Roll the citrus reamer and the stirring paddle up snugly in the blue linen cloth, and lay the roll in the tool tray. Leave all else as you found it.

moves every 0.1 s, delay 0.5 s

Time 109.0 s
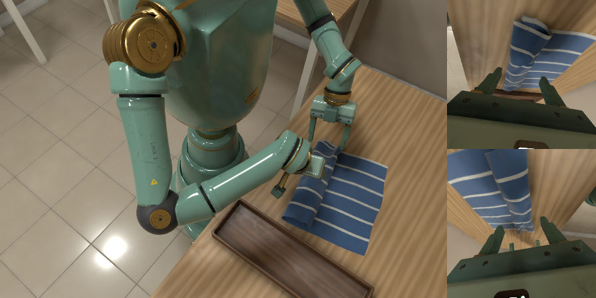C557 R557694359540587527414526544076e469655316 L573696382496589455589482457078e577667477

R503504501501500502500 L500504497501500501500
R505507501502500503505 L500506495501501502500
R507511502502500504500 L500508494501501503500
R509514502502500505500 L499511493502501503500
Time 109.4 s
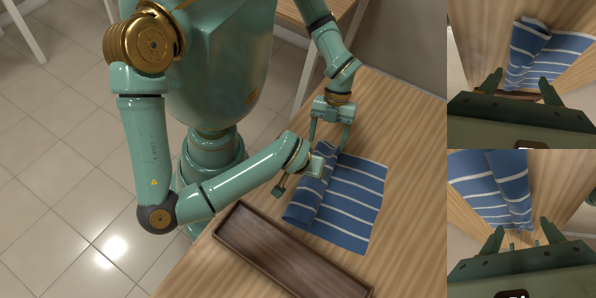C557 R557694359540587527414526544076e469655316 L573697382496589455589482457076e577667477

R509517503503500506500 L499514493502501504500
R509519503503500506500 L499516493502501504500
R508520502503500506500 L499517493502500504500
R506520502503500506500 L499518494502500504500
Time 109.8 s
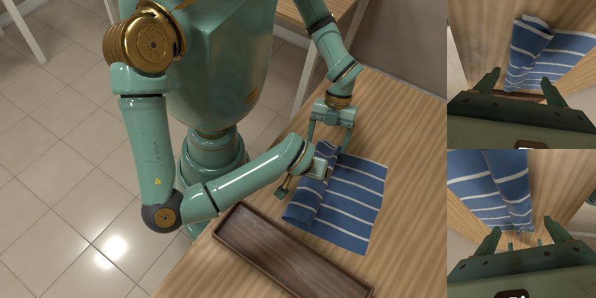C557 R558697360537588529413522545090e471656316 L573699381493590456589485456085e577667476

R504520502503500505500 L500519496501501503500
R503519502502500505500 L499519497501501503500
R502517501502500504500 L499516499501501503500
R501513501501500503500 L499513500501500502500
